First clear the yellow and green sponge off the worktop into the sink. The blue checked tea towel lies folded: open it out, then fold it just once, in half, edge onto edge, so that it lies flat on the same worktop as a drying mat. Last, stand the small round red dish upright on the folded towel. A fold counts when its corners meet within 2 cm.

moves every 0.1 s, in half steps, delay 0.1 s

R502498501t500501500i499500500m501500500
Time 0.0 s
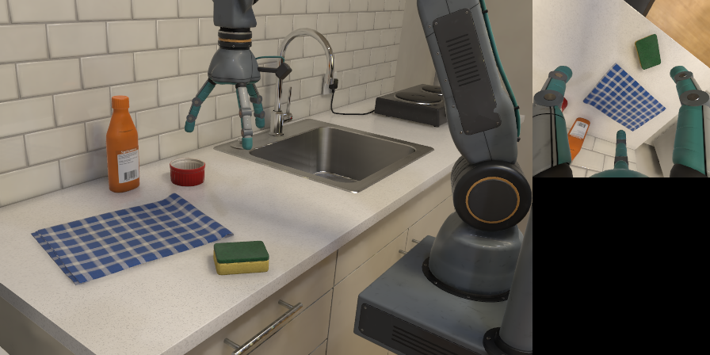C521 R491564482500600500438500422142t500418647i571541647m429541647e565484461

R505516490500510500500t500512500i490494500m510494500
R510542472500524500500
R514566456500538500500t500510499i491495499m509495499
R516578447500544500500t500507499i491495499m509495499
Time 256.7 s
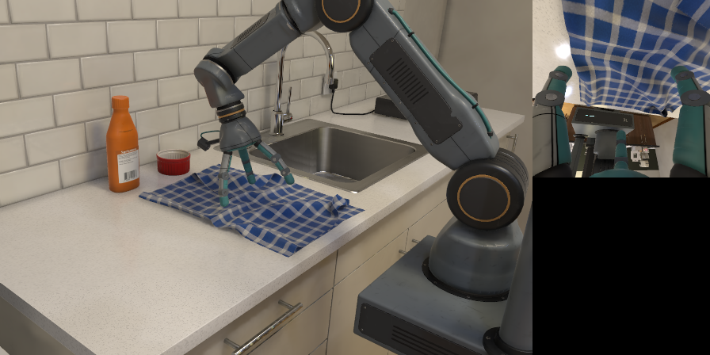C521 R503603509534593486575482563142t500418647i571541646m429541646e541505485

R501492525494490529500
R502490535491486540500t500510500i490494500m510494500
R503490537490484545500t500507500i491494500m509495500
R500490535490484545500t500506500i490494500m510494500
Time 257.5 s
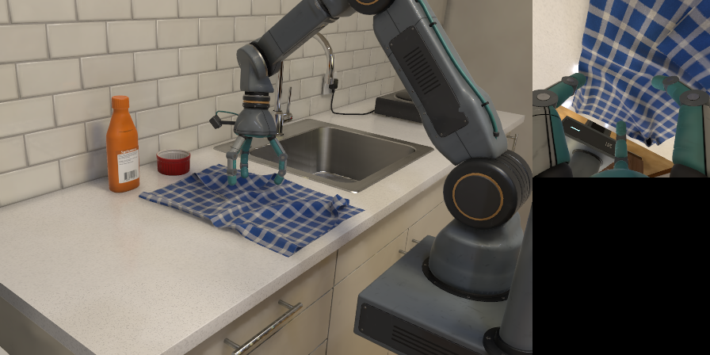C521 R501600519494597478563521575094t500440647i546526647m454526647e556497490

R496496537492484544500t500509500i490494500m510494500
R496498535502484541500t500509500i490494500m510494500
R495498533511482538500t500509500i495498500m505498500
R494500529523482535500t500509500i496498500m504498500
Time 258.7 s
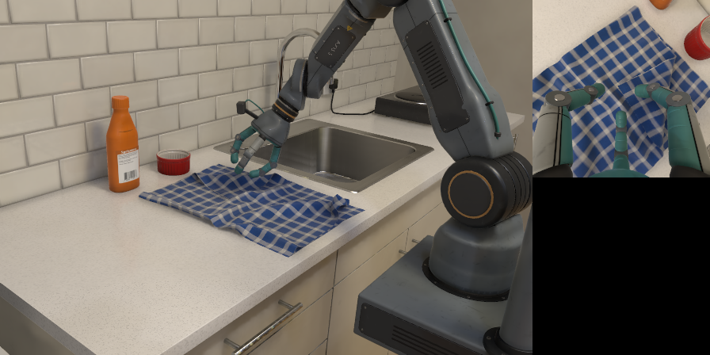C521 R495601535443582496519518597051t500464646i528516645m472516645e566494494

R487508527542492515500
R487508525547496511500
R486510523547496509500
R488514522548498507500
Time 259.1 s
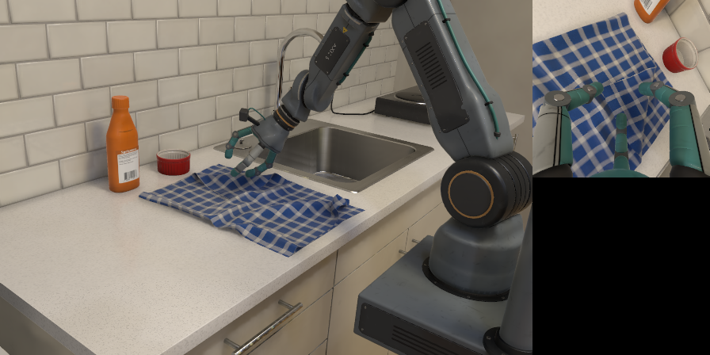C521 R493603540436576512512495599058t500462647i532518646m468519647e565494495

R489516520545498505500
R493522512542500502500
R497524509537502499500
R501520504525502499500
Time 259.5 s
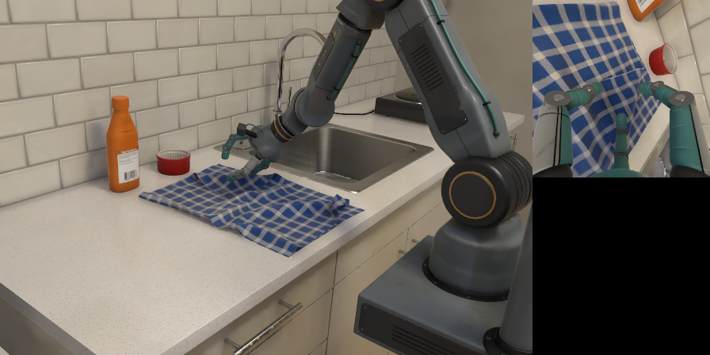C521 R491607544434569531511468594058t500462647i532518646m468519647e560497494

hold
R502500501
R501498502502500499500
hold
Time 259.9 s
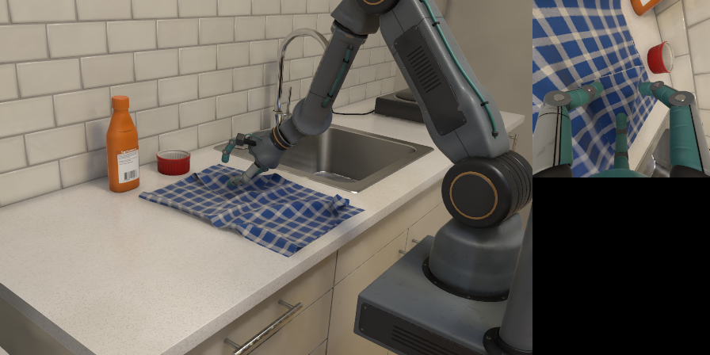C521 R491608544435567535512463592058t500462647i532518646m468519647e559497494

R500498500
hold
R498508501
R495526506
R493538506
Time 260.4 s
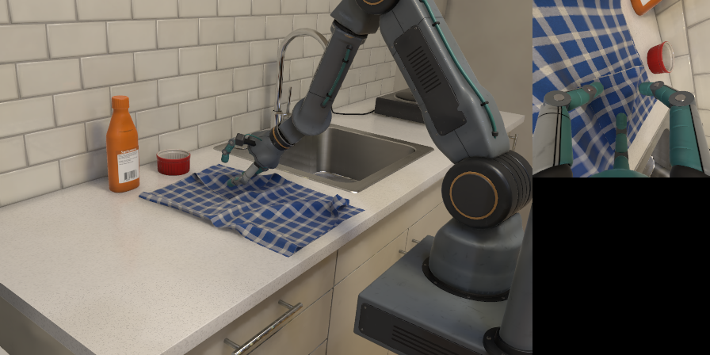C521 R491609544435567535512463592058t500462647i532518646m468519647e558499495

R495538506
R499526502
R501514502
hold
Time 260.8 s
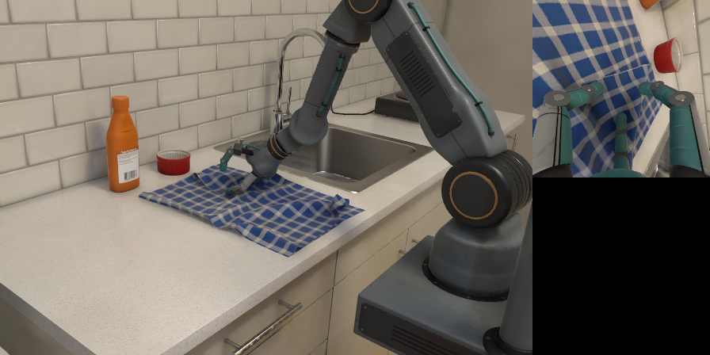C521 R490615545435567535512463592058t500462647i532518646m468519647e555502498

hold
hold
Rt500503499i497498499m503498499
R502502499t500508498i490494497m510494497
Rt500513497i484491495m516490495
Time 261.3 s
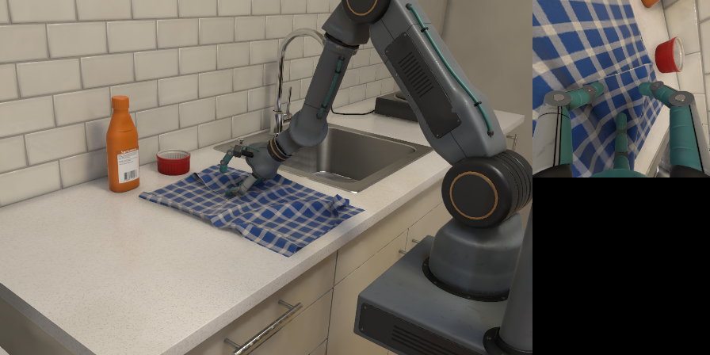C521 R490615545435567535512463592051t500466646i529517645m471517646e555502498

R501502498t500513497i485491495m516491495
R503500497t500511497i488493496m512493496
R503502497t500505499i495497499m505497499
Rt500493504i510506506m490506506
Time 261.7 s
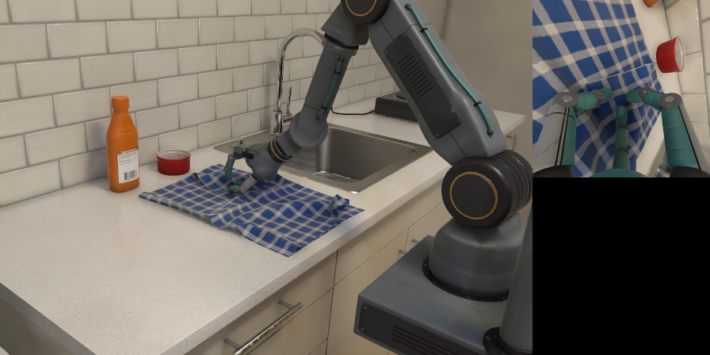C521 R490616545435567535512463592018t500480642i513508641m487508641e555503499

hold
R502500499m491505504
Rt500499501i501501501m499500501
Rt500503499i494497498m506496498
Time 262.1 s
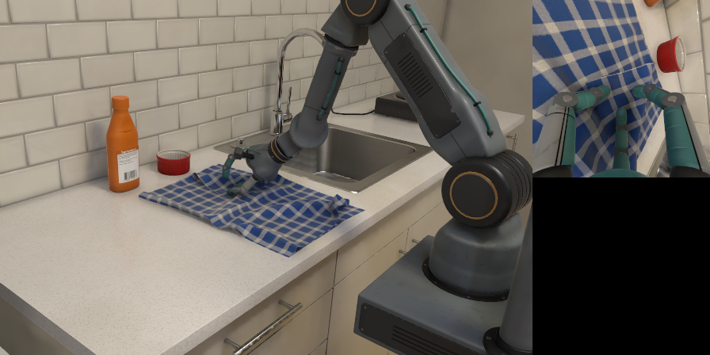C521 R490616545435567535512463592038t500473646i524514647m477514647e555503499

R502500499t500506498i489494496m510494496
Rt500506498i490494496m509495496
Rt500505498i493496497m507496497
R504498499t500507498i492495497m508495497
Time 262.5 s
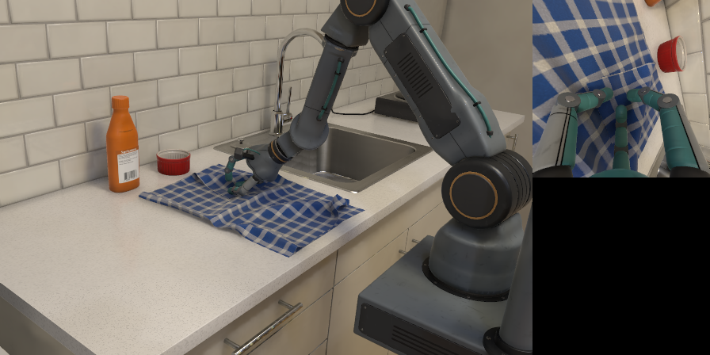C521 R490617545435567535512463592020t500479644i514508643m486508643e555503499

Rt500499503i506503504m495503504
R504500499t500497502i503502503m497502503
Rt500496503i508504504m492505504
hold
